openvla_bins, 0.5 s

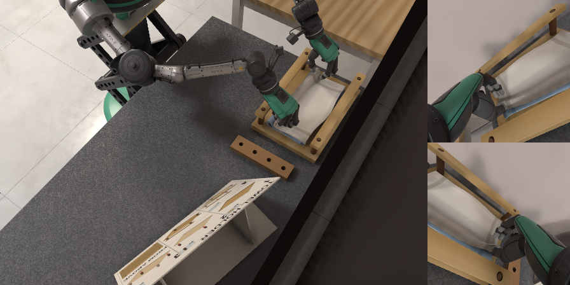R 211 -73 1206, 1 51 86, 82 49 -30, 21, tips 15 28 124, 24 63 126, 7 65 125, -10 41 63, -22 40 56. L 348 -234 1302, 0 51 86, -82 -50 29, 22, tips 15 -27 124, 25 -64 126, 7 -65 125, -10 -40 64, -22 -39 57. Base. Camera 1077, 0 -51 -86

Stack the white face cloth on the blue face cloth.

128 121 117 128 128 128 68 128 128 128 128 129 128 128 128 128 128 128 130 128 128 129 128 121 116 128 128 127 68 128 128 128 128 128 128 128 128 128 128 128 128 128 128 129 128 128 128
